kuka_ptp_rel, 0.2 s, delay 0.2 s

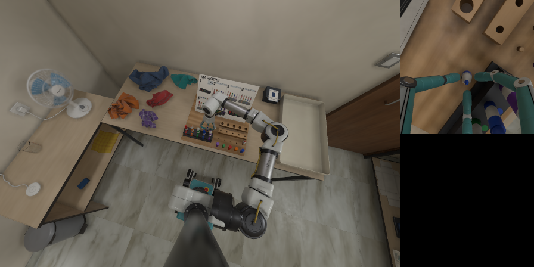R joints 98 13 -100 82 -87 81 63, 532 82 52, 0 0 -100, -99 -10 0, 28, tips 0 -21 200, 18 10 200, -17 10 200. Torso joints 279. Base. Camera 116 13 998, 34 11 -93, 29 -96 0

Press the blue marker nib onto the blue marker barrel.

PTP_REL {A1 -0.37, A2 -0.15, A3 -0.18, A4 -0.17, A5 -0.29, A6 -0.31, A7 0.03}
GRIP(28.3)
